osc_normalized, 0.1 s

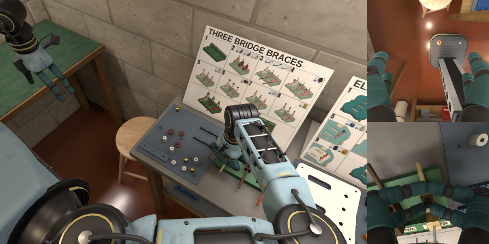R 461 -301 889, 0 -1 -100, 28 96 -1, 0, tips 19 -6 108, 19 6 108, -19 10 109, -19 -10 109. L 318 250 1047, 0 0 -100, 0 -100 0, 112, tips 19 66 131, 19 -66 131, -19 -66 131, -19 66 131. Base. Camera 93 -344 1553, 51 29 -81, 52 -86 2

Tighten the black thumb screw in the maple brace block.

[0.007, 0.009, 0.000, -0.001, 0.000, -0.152, 1.00, 0.000, 0.000, 0.000, 0.000, 0.000, 0.000, 0.000, 0.000, 0.000, 0.000, 0.000, 0.000, 0.000, 0.000, 0.000, 0.000, 0.000, 0.000, -1.00, 0.000, 0.000, 0.000, 0.000, 0.000, 0.000, 0.000, 0.000, 0.000, 0.000, 0.000, 0.000, 0.000, 0.000, 0.000]
